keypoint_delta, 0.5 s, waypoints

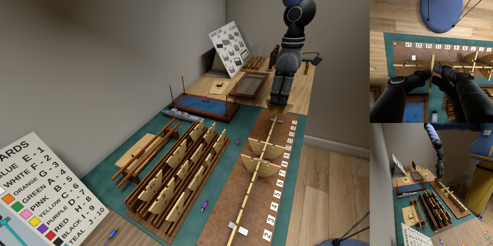R 291 358 561, -6 99 -9, -52 -11 -85, 0, tips 0 -11 176, 15 10 178, -15 9 178. Base. Camera 509, -7 59 80, 99 12 0

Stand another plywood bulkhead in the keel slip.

R500519501499500500500500499t500525486i500479490m500478489 B500500500
